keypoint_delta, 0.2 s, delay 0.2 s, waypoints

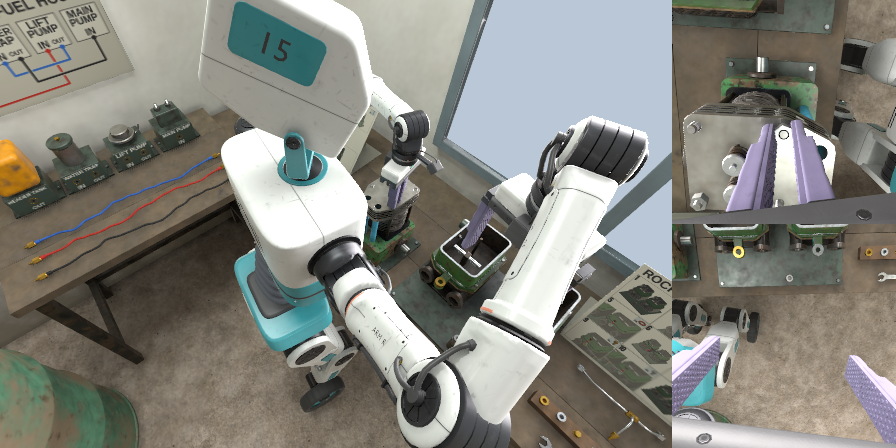R 270 500 264, 0 100 0, 49 0 -87, 128. L 169 746 617, 0 100 0, -63 0 -78, 16. Base. Camera 1036, 0 81 58, 100 -1 0

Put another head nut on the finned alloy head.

R500500499 L501499499493500494506500506 B500500500
